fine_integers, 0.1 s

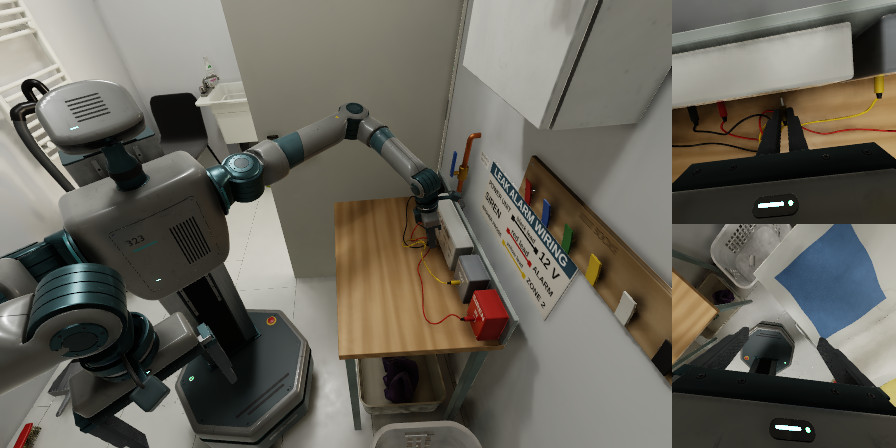R 513 -101 348, 0 0 -100, 0 -100 0, 128. L 407 696 54, 13 15 -98, 77 -64 0, 12. Base. Camera 816 -8 848, -60 44 -66, 65 76 -8
51251,-10052,34848,31401,-13,-27,12800,40719,69581,5369,-27584,-12933,-2738,1164,0,0,0

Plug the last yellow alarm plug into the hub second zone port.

51217,-10069,34859,31411,-12,-11,12800,40956,69843,5365,-27524,-12995,-2795,0,2,-4,1
